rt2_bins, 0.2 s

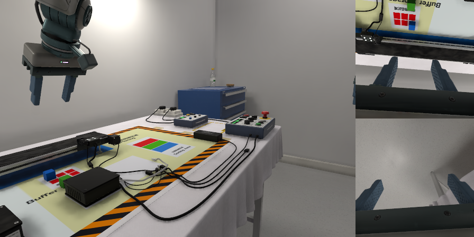R 599 -239 182, 0 0 -100, 0 100 0, 110. L 509 777 249, 39 40 -83, -72 69 0, 56. Camera -12 560 289, 97 -15 -20, -16 -99 -3

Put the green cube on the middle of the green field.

0 128 128 111 128 128 128 0 129 128 111 128 128 128 124
